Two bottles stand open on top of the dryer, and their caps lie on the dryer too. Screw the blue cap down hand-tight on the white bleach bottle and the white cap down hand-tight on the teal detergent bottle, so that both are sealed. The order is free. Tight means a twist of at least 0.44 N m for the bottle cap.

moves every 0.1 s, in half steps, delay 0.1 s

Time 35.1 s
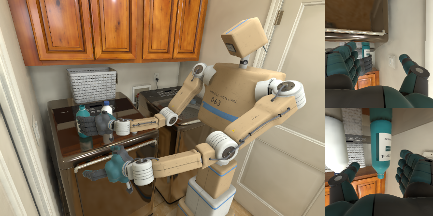C524 R404625468418518554445503416119t500426681i543571683m514571683r486571683l457571683e524617485 L444638392427542554440498420127t500578681i543425684m514425684r486425684l457425684e572595381

hold
hold
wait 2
R504494500
R504492500
hold
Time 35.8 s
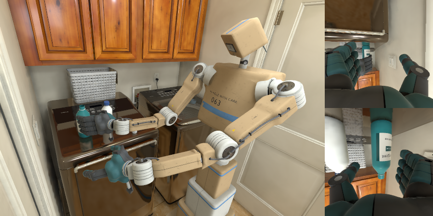C524 R404624468418518554445502416119t500426681i543571683m514571683r486571683l457571683e524617485 L445638392427542554440498420127t500578681i543425684m514425684r486425684l457425684e572595381

hold
hold
R482500505
R461504512502498500500
R449504522
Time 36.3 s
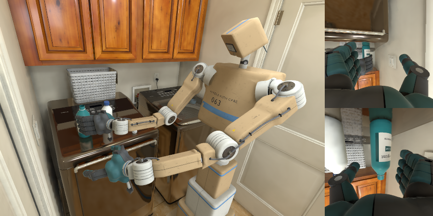C524 R399625470418518554446503416119t500426681i543571683m514571683r486571683l457571683e520615485 L445638392427542554440498420127t500578681i543425684m514425684r486425684l457425684e572595381

R451504530
R459498528
R471498521
R483496511
R492496508
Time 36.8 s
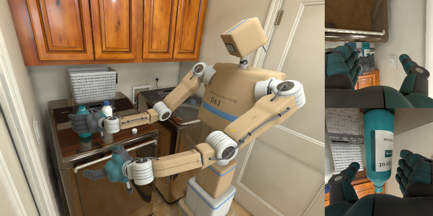C524 R388627476418518554446503416119t500426681i543571683m514571683r486571683l457571683e513609487 L444638392427542554440498420127t500578681i543425684m514425684r486425684l457425684e573596381

R498494504
hold
hold
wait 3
R508494500
hold
